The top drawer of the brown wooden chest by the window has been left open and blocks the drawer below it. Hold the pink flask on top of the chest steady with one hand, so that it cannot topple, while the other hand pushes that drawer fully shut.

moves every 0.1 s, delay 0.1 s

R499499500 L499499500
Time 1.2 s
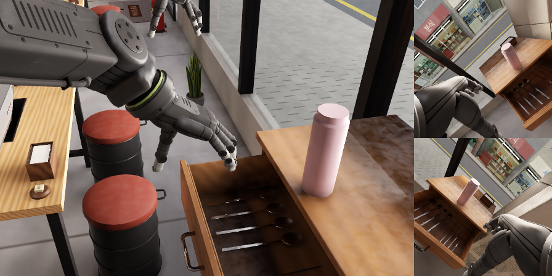C534 R495586363500600500597500523081t513490603i518589604m503589605r489590602l476588586e434514297 L483570455500600500403500477080t513510603i518411604m503411605r489410602l476412586e401509496

Rt500499500i500502500
Rt500493497i500508496m500505498r500502499
Rt500486493i500515492m500511494r500508496l500504497 L498500500
Rt499483489i500519487m500517489r500512493l499510493
R498500500t499486490r500518488l498515486
Rt499492493i500509492m500509493r500513490l498513488
Rt501496495i500504496m500506495r500508493l499508492
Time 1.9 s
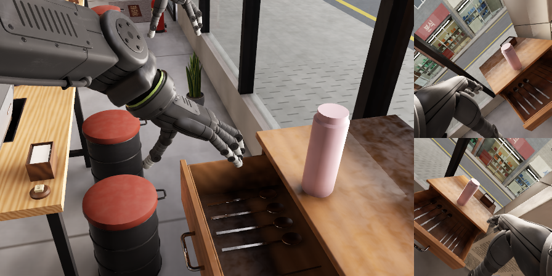C534 R495586363500600500597500523081t512471592i518607593m503606595r489606593l475598578e435514297 L483570455500600500403500477080t513510603i518411604m503411605r489410602l476412586e401509496

Rt500498497r500503497
Rt501499498m500502498l499503496 L499499500
R500498499501501500500r500501499l499503497
R504495495503503498500
R512489489507507496500e493506490
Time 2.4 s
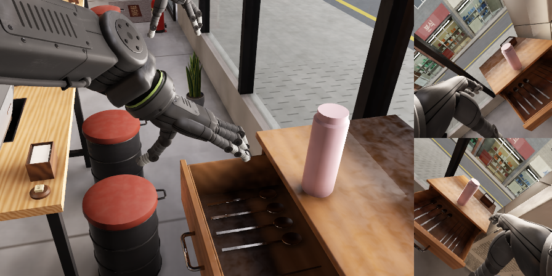C534 R495586363500600500598500522081t513469589i518610590m503611591r489611588l474604571e434514297 L483570455500600500403500477080t513510603i518411604m503411605r489410602l476412586e401509496

R521483479513512494500e487512482
R530476468519517492500e481519474
R537472456526522490500e477528467
R542470446531525489500e475538462
R545473438537527488500e477550460
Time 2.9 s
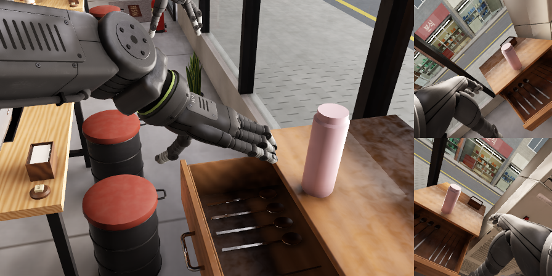C534 R506577353512597523599488500081t513469589i518610590m503611591r489611588l474605569e426523286 L483570455500600500403500477080t513510603i518411604m503411605r489410602l476412586e401509496

R546481434541527489500
R547492436544526490500e491571465
R548505446545522491500e502578472
R549518463545517493500e516582482
R551528488543512495500
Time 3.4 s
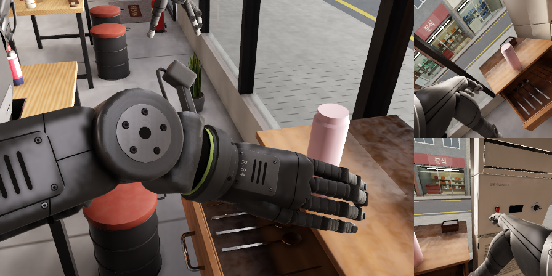C534 R526571329539566564590488458081t513469589i518610590m503611591r489611587l474605569e422550272 L483569454500600500403500477080t513510603i518411604m503411605r489410602l476412586e401508496

R553532515540505497500e546575506 Le500500499
R553531542535499498500e557564518
R550523568529494497500e565548529
R544515586522489497500e569530538
R536505596516486496500e568513544
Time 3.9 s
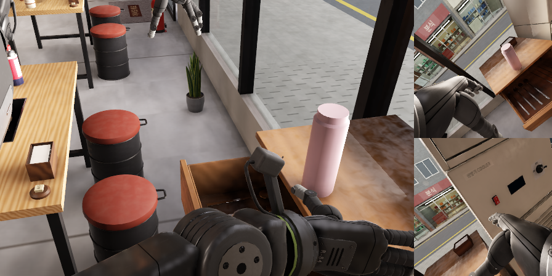C534 R547582339543525587589508454081t513469589i518610590m503611591r489611587l474605569e444575279 L483570454500600500403500477080t513510603i518411604m503411605r489410602l476412586e401508495

R527496598509485496500e564499547
R519489594504485495500e556488547
R512485584500485494500
R507483572497487494500e539476541
R503484558496489494500
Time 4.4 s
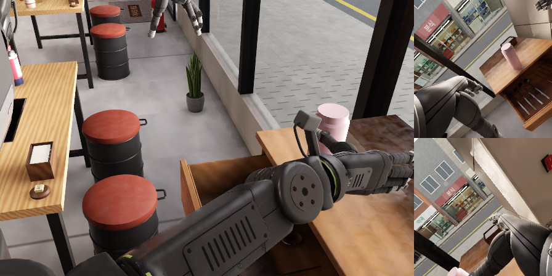C534 R557580376524514596597506475081t513469589i518610590m503611591r489611587l474605569e466571296 L483570455500600500403500477080t513510603i518411604m503411605r489410602l476412586e401508495

R500486544495492495500
R499490529496495497500
R499494516497497498500
hold
hold
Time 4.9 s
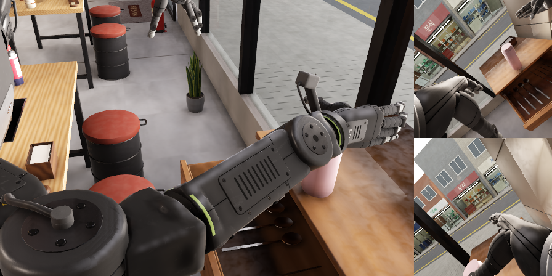C534 R558576391516518597599500484081t513469589i518610590m503611591r489611587l474605569e471565303 L483570455500600500403500477080t513510603i518411604m503411605r489410602l476412586e401508495

hold
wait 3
R497498501
hold
hold
R497499500
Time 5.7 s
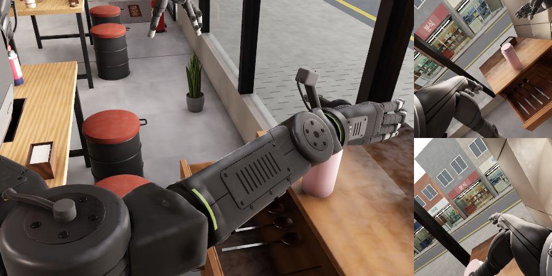C534 R558576391515518597599500484081t513469589i518610590m503611591r489611587l474605569e471565303 L483570455500600500403500477080t513510603i518411604m503411605r489410602l476412586e401508495

hold
hold
hold
Lt501500500i500499500
Lt517490502i501494498m500497500r500499500
Lt542465496i502486493m500488497r499493498l499498499
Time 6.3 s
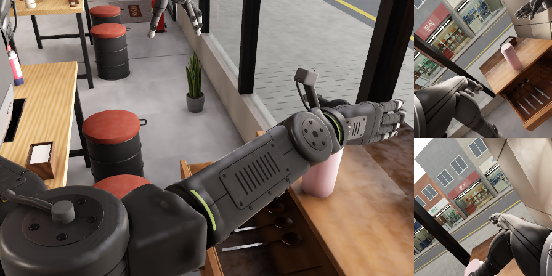C534 R558576391515518597599500484081t513469589i518610590m503611591r489611587l474605569e471565303 L483570455500600500403500477080t517509604i518410604m503410605r489410602l476412586e401508495

Lt549440481i504474483m500473491r498487494l496493495
Lt529425465i504476482m500468484r497477487l493489491
Lt495433463m500475484r497477484l492488489
hold
Lt485483491i500499499m500495495
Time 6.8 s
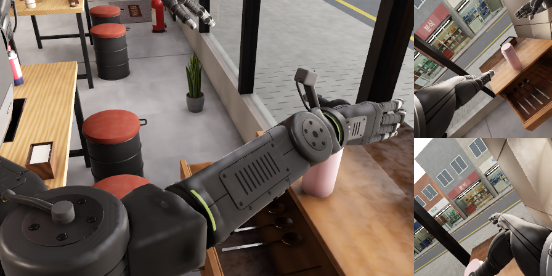C534 R558576391515518597599500484081t513469589i518610590m503611591r489611587l474605569e471565303 L483570455500600500403500477029t556419565i522382584m503373588r486382586l468400576e401508495

Lt494498501i499520513m500508507r499500500
Lt499509510i497562512m501544520r501527516l500509507
Lt494519517i495580482m501584502r504571509l506543514
Lt483525518i496558455m501581460r506584474l513567493
Lt481521512r505557450l513556467
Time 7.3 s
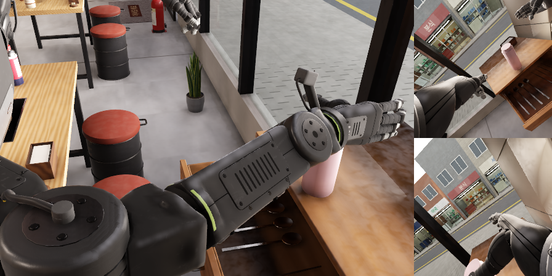C534 R558576391515518597599500484081t513469589i518610590m503611591r489611587l474605569e471565303 L483570455500600500403500477000t543432580i518463574m504455590r490450593l470442587e401508495

Lm500512467r502519458l512527462
Lt494504500i500500495
Lt498503500i500500498m500500495l500500491
Lm500499496r500500498
L499500503499499499500l500499497
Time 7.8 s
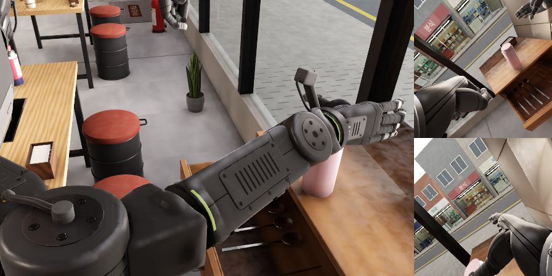C534 R558576391515518597599500484081t513469589i518610590m503611591r489611587l474605569e471565303 L483570455500600500403500477000t529444585i517465553m504467555r492469551l482469547e401508495

L500502509496498498500r500499498
L501505517492495496500
L502510526487492494500
L502515535482489492500e482527530
L501522541476487491500e477535535
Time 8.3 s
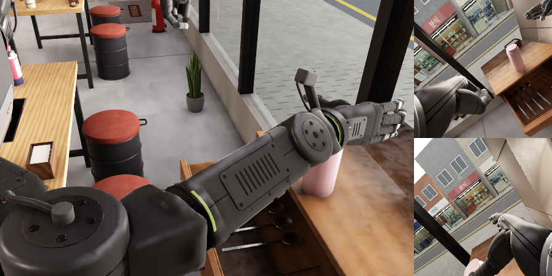C534 R558576391515518597599500484081t513469589i518610590m503611591r489611587l474605569e471565303 L484572460505599491404502471000t529445585i517465553m504466554r492468549l482468546e399511500

L498530542471486490500
L494539540466485490500e469555541
L489548534463486490500e465565540
L483558529468490489500e463573536
L478566524482497488500e465578529
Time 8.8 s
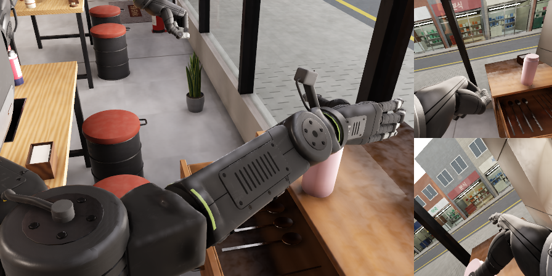C534 R558576391515518597599500484081t513469589i518610590m503611591r489611587l474605569e471565303 L483586475523585452412497453000t529445585i517465553m504466554r492468549l482468546e387530516

L477572521500503488500
L478579516514507488500
L481585507522510489500
L484587491526511489500e485599496
L487582474527512488500e489603486
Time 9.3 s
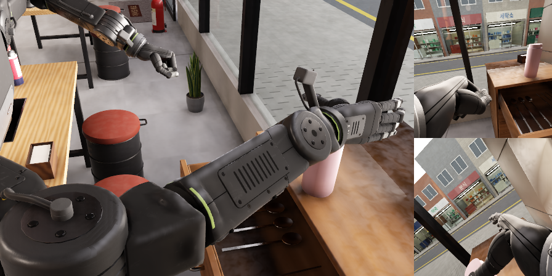C534 R557576392515518597599500484081t513469589i518610590m503611591r489611587l474605569e471565303 L476620483534583457409517461000t529445585i517465553m504466554r492468549l482468546e373571525

L492571456527513486500e495602475
L497557440526514484500e501596467
L501541428524514482500e506587460
L503525422521513481500e510577456
L504511420518511480500e512567454
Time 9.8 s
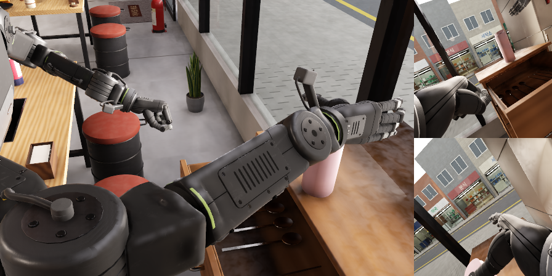C534 R558576391515518597599500484081t513469589i518610590m503611591r489611587l474605569e471565303 L475643461547586479412546489000t529445585i517465553m504466554r492468549l482468546e372609512

L504498424516509480500
L503489431513508481500e514546458
L501484441511506483500
L500483453508504486500e512525471
L499486466505503489500
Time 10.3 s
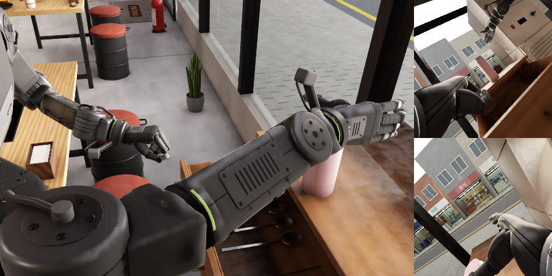C534 R558576391515518597599500484081t513469589i518610590m503611591r489611587l474605569e471565303 L476640434566575489426566508000t529445585i517465553m504466554r492468549l482468546e377628495

L499490479503502493500
hold
hold
hold
L499499500
hold
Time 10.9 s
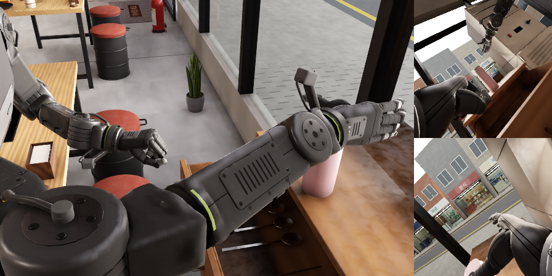C534 R558576391515518597599500484081t513469589i518610590m503611591r489611587l474605569e471565303 L477638429570571489430571511000t529445585i517465553m504466554r492468549l482468546e378630492

hold
hold
hold
L498499501
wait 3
L499500500
R499503501e501502502 L499504500e501504500
R499510501e501509502 L499510500e501511500
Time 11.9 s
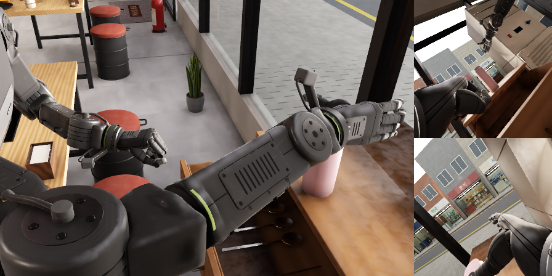C534 R558576391515518597599500484081t513469589i518610590m503611591r489611587l474605569e471565303 L476637429570571489430571511000t529445585i517465553m504466554r492468549l482468546e378630492

R498518501e501517501 L498518500e501519501
R498525500e501525501 L499525500e500525500
R498531500e501531501 L499531500e499528499
R499532500e501533501 L499532500e498529498
R499531500e501531501 L499531500e499528499
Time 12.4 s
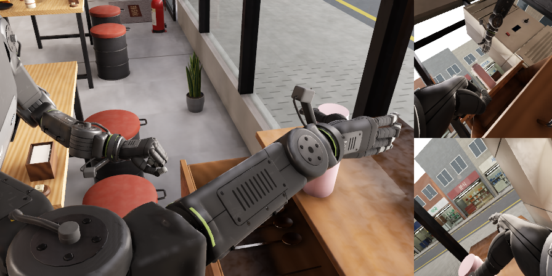C534 R558585391515518597599500484081t513469589i518610590m503611591r489611587l474605569e471575303 L476647429570571489430571511000t529445585i517465553m504466554r492468549l482468546e378640492

R498527500e501528501 L499527500e500527500
R498526501e501527501 L498526500e500526500
R498525501e501526501 L498525501e501526501
R498525501e501526501 L499526501e501527501
R499526500e501526501 L499526501e501528501
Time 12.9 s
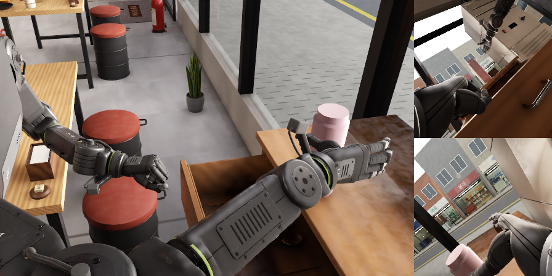C534 R558596391515518597599500484081t513469589i518610590m503611591r489611587l474605569e471586303 L476658429570571489430571511000t529445585i517465553m504466554r492468549l482468546e377650491

R499527500e501528501 L499528500e501528500
R499527500e501527501 L499527500e501528500
R498526500e501527501 L499527500e501528500
R498527500e501528501 L499527500e501528500
R498527500e501528501 L499527500e501528500
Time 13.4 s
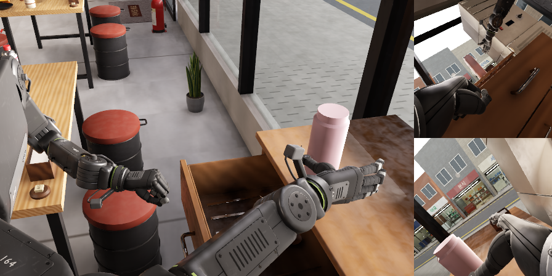C534 R558607391515518597599500484081t513469589i518610590m503611591r489611587l474605569e471597303 L476669429570571489430571511000t529445585i517465553m504466554r492468549l482468546e377662491

R499524500e501525501 L499524500e502527501
R499518501e501519501 L499518500e504524502
R499510501 L499511500
hold
hold
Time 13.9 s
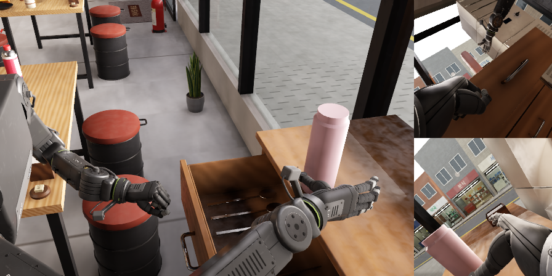C534 R558615391515518597599500484081t513469589i518610590m503611591r489611587l474605569e471604303 L476677429570571489430571511000t529445585i517465553m504466554r492468549l482468546e378670492

hold
R499501504
R500501508
R500502513
R501502516
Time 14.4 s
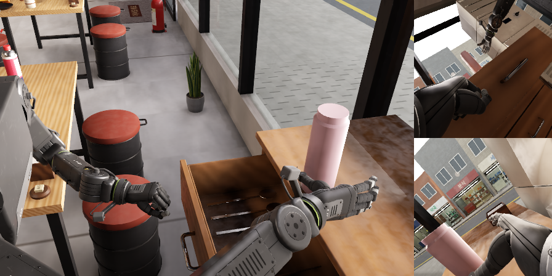C534 R558616393515518597599500484081t513469589i518610590m503611591r489611587l474605569e472605305 L476677429570571489430571511000t529445585i517465553m504466554r492468549l482468546e378670492

R501503518
R502503520
R502504521
R502504523
R502504523
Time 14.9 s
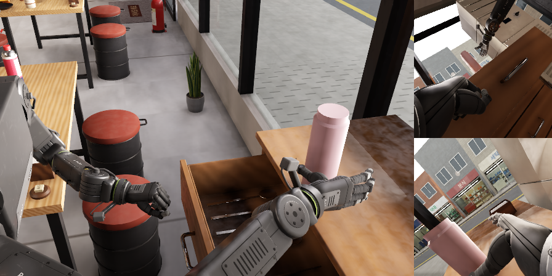C534 R559617401515518597599500485081t513469589i518610590m503611591r489611587l474605569e475609310 L476677429570571489430571511000t529445585i517465553m504466554r492468549l482468546e378670492

R503504523t500503503i500497503m500497503r500497503l501498502
R502504524t500502502i500497502m500499500l501498503
R502504523t500507505i500494503m500498501r500494505l502496505
R502504523t500503503i500495503m500495504r500496503l501498503
R502503522i500496504m500496504r500494504l501496504
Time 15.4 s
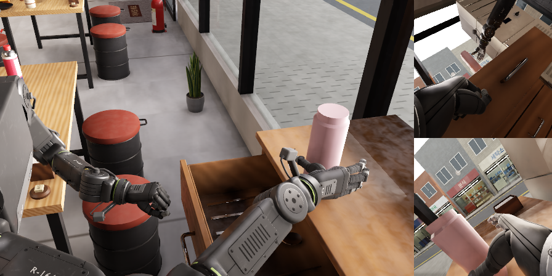C534 R561619411515518597599500485081t513474593i518604594m503608593r489606592l475602574e479612318 L476677429570571489430571511000t529445585i517465553m504466554r492468549l482468546e378670492

R501504521t500501502m500496504l501496504
R501503519t500504503i500495504m500495504r500495504l501496504
R501503517t500507505i500494504m500494504r500495503l500496503
R501502514t500503502m500494504l500497503
R500501509t500502501r500498501
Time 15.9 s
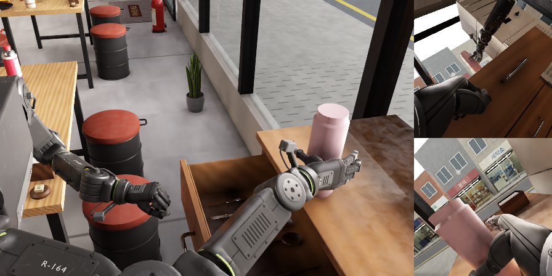C534 R562621418515518597599500485081t513479598i518598599m503599600r489599597l476596579e481615325 L476677429570571489430571511000t529445585i517465553m504466554r492468549l482468546e378670492

Rt500501501i500499500
Rt499503502i500498501 L499499500
Rt500505502i500496502m500498501
Rt500499499i500501500m500500499
Rt500500499m500500499
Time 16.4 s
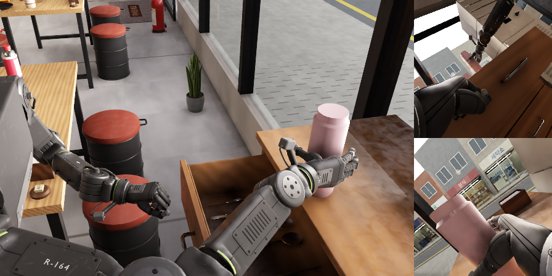C534 R562621420515518597599500484081t513482599i517596601m503597601r489598597l476595580e481615326 L476677429570571489430571511000t529445585i517465553m504466554r492468549l482468546e378670492

Rt500503502i500496503m500495503r500496503l500496503
R498499500t500504502m500496503
Rt500503502m500496503r500495503l500496503
R498499500t500503501m500497501r500496502l500497502
Rt500502501m500498501
Rt500503502
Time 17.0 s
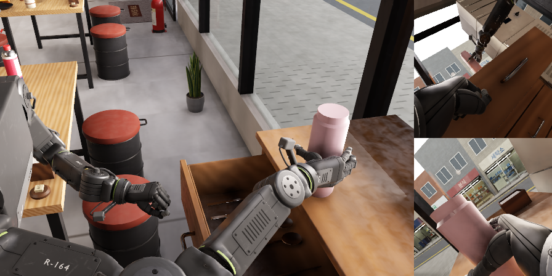C534 R562621420515518597599500484081t513486601i517591603m503592604r490592601l476590584e481615326 L476677429570571489430571511000t529445585i517465553m504466554r492468549l482468546e378670492

Rt500502501i500498501
Rt500501501i501500500
Rt500505502i500495502m500495501r500495501l500497502
hold
Rt500502500i500499500m500501500r500494501l500496502
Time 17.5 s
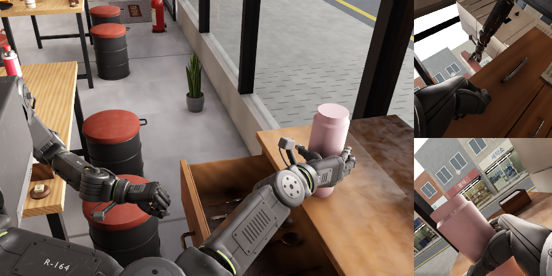C534 R562621420515518597599500484081t513490603i518588605m503589605r490589602l476588586e481615326 L476677429570571489430571511000t529445585i517465553m504466554r492468549l482468546e378670492

Rt500505501i500498501m500501500l500497502
Rt500510502i500495501m500499500r500498500
Rt500517503i500493502m500496500
Rt500510502i500495501m500498500
Rt500509501i500494501m500498500
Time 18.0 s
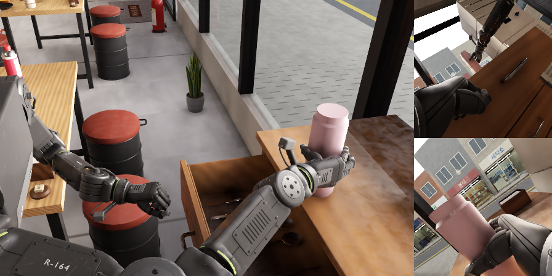C534 R562621420515518597599500484072t513501606i518584606m503586605r490584602l476584588e481615326 L476677429570571489430571511000t529445585i517465553m504466554r492468549l482468546e378670492

Rt500507501
Rt500514502i499488502m500494501r500496500l501497501
Rr500495500l501496502
Ri499491501
hold
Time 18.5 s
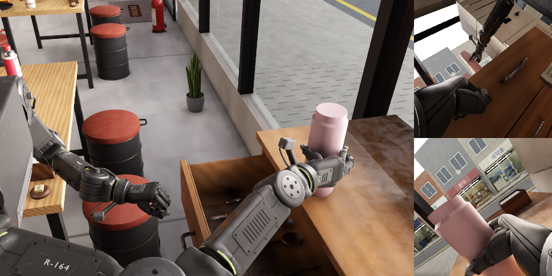C534 R562621420515518597599500484073t512497605i518583606m503581606r490580602l477581589e481615326 L476677429570571489430571511000t529445585i517465553m504466554r492468549l482468546e378670492

hold
L503500501
L507500502
L512499503
L515499504
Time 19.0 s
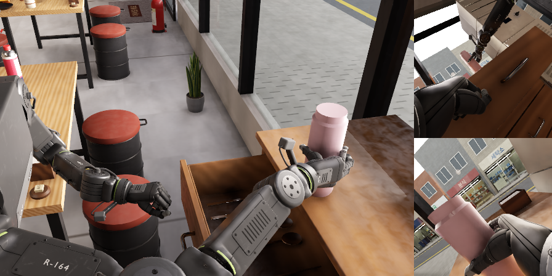C534 R562621420515518597599500484073t512497605i518583606m503580606r490580602l477580590e481615326 L478677429570571489430571511000t529445585i517465553m504466554r492468549l482468546e380670492

L517499504
Rt502517502i499491501 L517499505
L515499504
L513499504
L511500503
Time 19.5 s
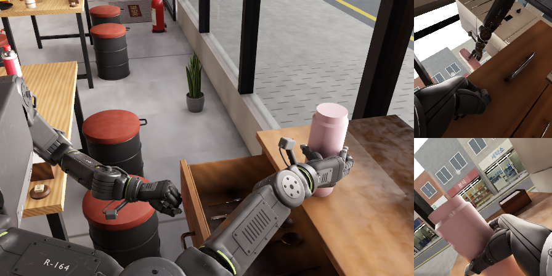C534 R562621420515518597599500484071t513499606i517583606m503580606r490580602l477580590e481615326 L484677431570571489430571511000t529445585i517465553m504466554r492468549l482468546e384670492

L510499503
L510499502
L510499503
L512499503e512499502
L512500503
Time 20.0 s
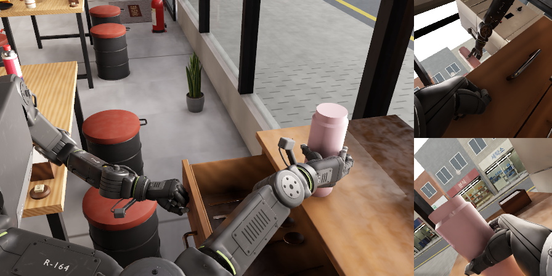C534 R562621420515518597599500484070t513499606i517583606m503580606r490580602l477580590e481615326 L489677432570571489430571511000t529445585i517465553m504466554r492468549l482468546e388670492

L513500503
Rt500515501i500490501 L514500504m501500500
L514500504
L515500504
L514499504
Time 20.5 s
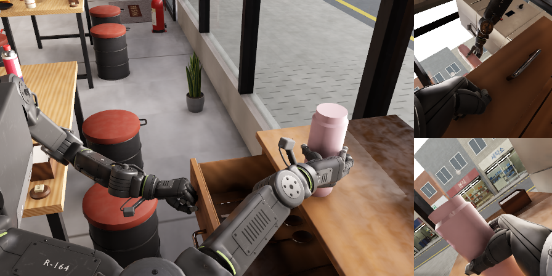C534 R562621420515518597599500484070t513500606i517583606m503580606r490580602l477580590e481615326 L495677433570571489430571511000t529445585i517465553m505466553r492468549l482468546e393670492

L514499504
L514499504
L514499504m499499501
L514499504r500501500
L514500503
